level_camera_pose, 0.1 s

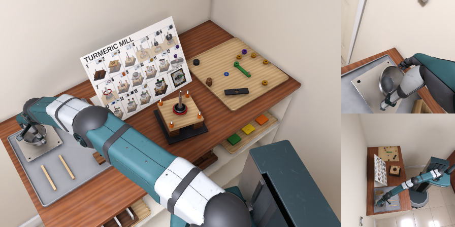R -523 959 669, 1 100 0, -79 1 61, 96, tips 15 -12 123, 21 106 124, 4 106 125. Base. Camera 1029, -1 78 62, 100 1 0
R369740417501600500421501561096t500500500i500500500m500500500 B500500500

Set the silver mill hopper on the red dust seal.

R369740417500600500421500561096t500500501i499500500
